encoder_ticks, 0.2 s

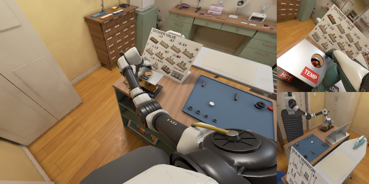R joints 42 -1 68 -32 -89 55, 608 -315 115, 0 0 -100, 51 -86 0, 96, tips 16 -18 119, 21 114 120, 4 109 123, -12 111 120, -28 102 104. Torso joints 405. Base. Head -25 50. Camera 67 -36 642, 57 -27 -77, -42 -91 0
2528,2041,2817,1683,1040,2669,96,16,-18,119,21,114,120,4,109,123,-12,111,120,-28,102,104,405,0,0,2048,1763,2617

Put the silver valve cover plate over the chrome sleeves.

2525,2042,2817,1683,1044,2669,96,12,-8,122,20,96,125,4,104,124,-11,101,123,-29,103,103,405,0,0,2048,1764,2617
